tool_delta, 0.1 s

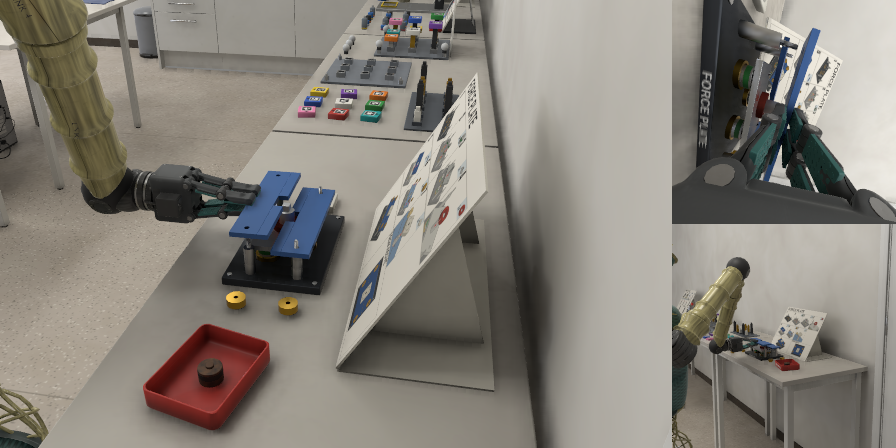R -138 450 857, 99 1 -17, 1 -100 -1, 7. Base. Camera 1358, 0 50 87, 100 -1 0

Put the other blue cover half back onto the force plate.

R500498499500500500493 B500500500
